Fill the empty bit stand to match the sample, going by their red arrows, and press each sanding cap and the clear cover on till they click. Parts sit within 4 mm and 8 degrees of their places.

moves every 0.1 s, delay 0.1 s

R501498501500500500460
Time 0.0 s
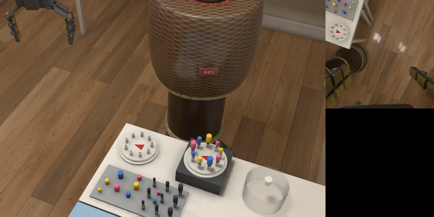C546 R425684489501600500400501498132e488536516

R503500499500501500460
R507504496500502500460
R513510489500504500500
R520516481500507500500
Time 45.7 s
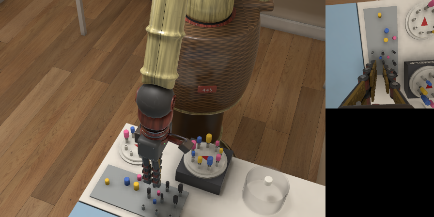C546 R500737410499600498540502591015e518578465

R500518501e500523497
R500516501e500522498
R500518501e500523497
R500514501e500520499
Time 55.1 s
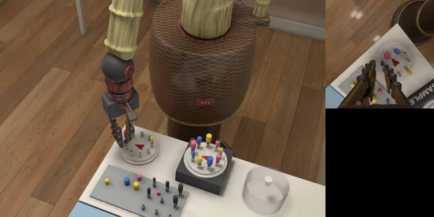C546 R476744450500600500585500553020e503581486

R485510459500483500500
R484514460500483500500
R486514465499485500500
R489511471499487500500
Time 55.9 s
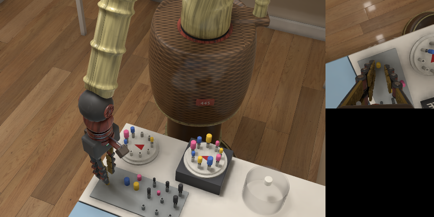C546 R466752427500600501563499578022e497594472

hold
hold
R500502501
R500506501
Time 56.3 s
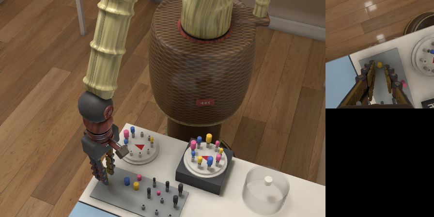C546 R466752426500600501563499578022e497594472

R501512502
R501515501
R501513501
R501508501499500500478
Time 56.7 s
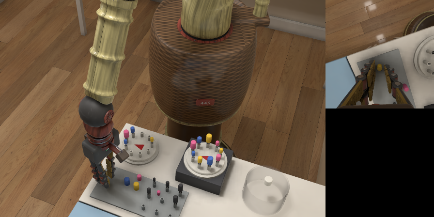C546 R466758427500600501563499578022e495599469

R501503501
R501500501
hold
hold
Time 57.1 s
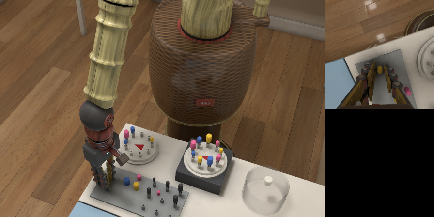C546 R466760427501600500563500578016e495600469

hold
hold
hold
hold
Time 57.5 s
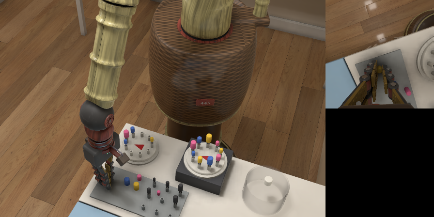C546 R466760427501600500563500578010e495600469

R502492501
R505484500
R516476495
R530474490
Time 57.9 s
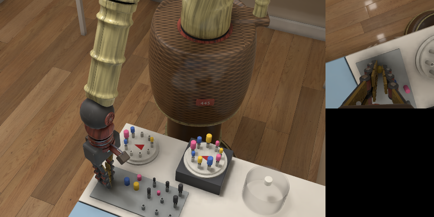C546 R468755426501600500563500578010e498595471

R543476485
R550482483
R549487484
R543490486
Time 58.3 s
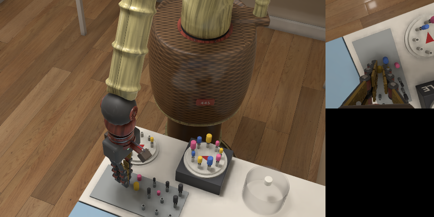C546 R487747418499600500563500578010e511589469

R531495491
R519498494500500499500
R509500498
hold
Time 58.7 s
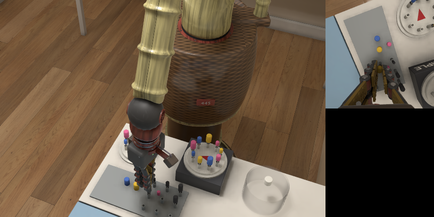C546 R496746415500600501563500578010e516589467

hold
hold
hold
R500501501
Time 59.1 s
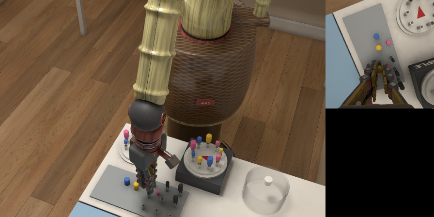C546 R496747415500600500563499578010e516589467

R500503501
R500506501
R501507501
R501507501
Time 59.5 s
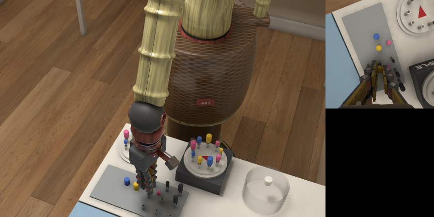C546 R496749415500600501563499578010e515591466

R501506501
R500506501
R500506501
R501508502
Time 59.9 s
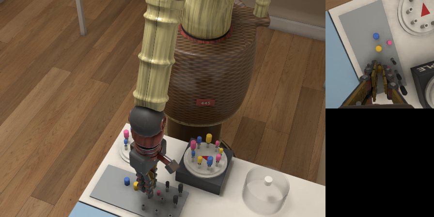C546 R496752415500600500563499578010e514593464

R501509503
R501509503
R501509503
hold
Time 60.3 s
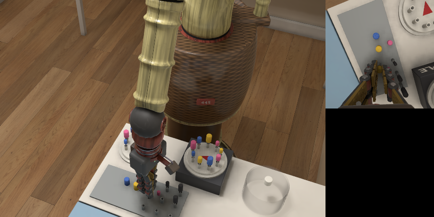C546 R496753415500600500563500578010e514594464

hold
R501503502
R500497502
R500490501
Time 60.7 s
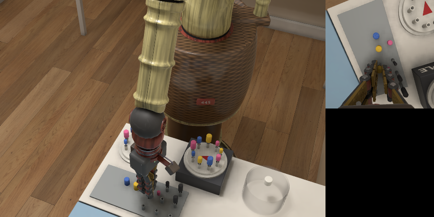C546 R496753415500600500563500578010e515593464

R500482502
R500467503
R498460509
R490472525
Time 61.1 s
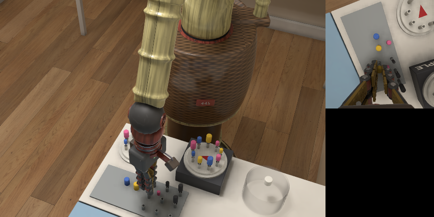C546 R496744415500600500563500578010e516585471

R483493544
R479505554
R478507554
R480507551
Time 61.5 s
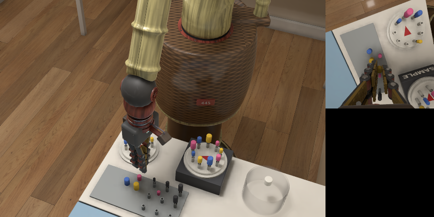C546 R489741433501600499563500578010e511581481

R483506545
R488504534
R492502521
R497500510
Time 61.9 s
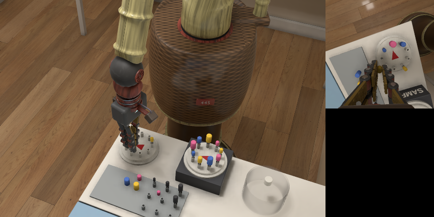C546 R483744450501600500563500578010e506580486

hold
hold
hold
R500501501
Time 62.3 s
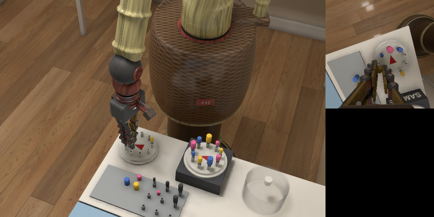C546 R483744451500600500563499578010e506580486

R500504501
R500506501
R501508501
R501509502
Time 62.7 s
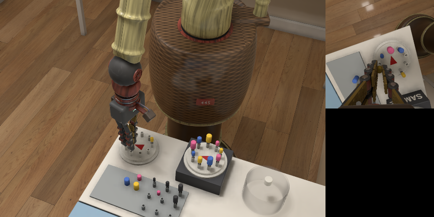C546 R482747451501600500563499578010e505582485

R501509502
R500506501
R500504501500500501512
hold
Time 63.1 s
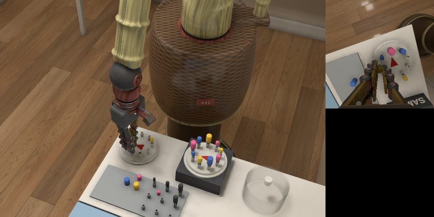C546 R483750451501600500563499578010e504584483

hold
R501499501500500500500
hold
R501498501
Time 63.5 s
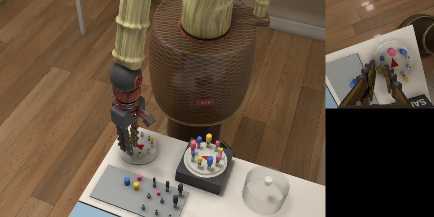C546 R483751451500600500563499578022e504585483

hold
hold
hold
hold
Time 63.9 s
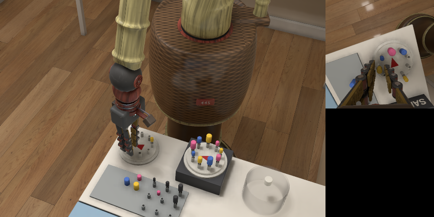C546 R482751451500600500563499578022e504584483

R501493501
R501486500500500500503
R500476494
R500473486
